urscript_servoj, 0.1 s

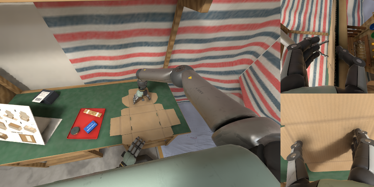R joints 82 8 -119 52 -60 12 50, 633 -116 759, 0 0 -100, 1 100 0, 126, tips 0 -76 145, 23 74 147, 0 74 146, -23 74 147. L joints 5 34 -101 96 57 17 23, 279 -39 773, 70 -71 0, 0 0 -100, 41, tips 0 31 145, 23 -27 147, 0 -27 147, -23 -27 147. Torso joints 745. Base. Head -10 50. Camera 130 -13 1468, 63 -11 -77, -17 -99 0
servoj([1.4336, 0.1321, -2.0837, 0.9024, -1.0532, 0.2038, 0.8715]) # right
rq_move(0) # right
set_thumb([0.000, -0.076, 0.145]) # right
set_index([0.023, 0.074, 0.147]) # right
set_middle([0.000, 0.074, 0.146]) # right
set_ring([-0.023, 0.074, 0.147]) # right
servoj([0.0928, 0.5872, -1.7594, 1.6693, 0.9969, 0.2952, 0.3990]) # left
rq_move(172) # left
set_thumb([0.000, 0.031, 0.145]) # left
set_index([0.023, -0.027, 0.147]) # left
set_middle([0.000, -0.027, 0.147]) # left
set_ring([-0.023, -0.027, 0.147]) # left
set_torso([0.745])
set_base([0.000, 0.000, 0.0000])
set_head([-0.1733, 0.8729])

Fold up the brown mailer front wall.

set_thumb([0.000, -0.075, 0.145]) # right
set_index([0.023, 0.074, 0.146]) # right
set_middle([0.000, 0.074, 0.147]) # right
set_ring([-0.023, 0.074, 0.146]) # right
servoj([0.1048, 0.5929, -1.7673, 1.6882, 1.0008, 0.2844, 0.3922]) # left
rq_move(176) # left
set_thumb([0.000, 0.029, 0.145]) # left
set_index([0.023, -0.028, 0.147]) # left
set_middle([0.000, -0.028, 0.147]) # left
set_ring([-0.023, -0.028, 0.147]) # left
set_base([0.000, 0.000, 0.0001])
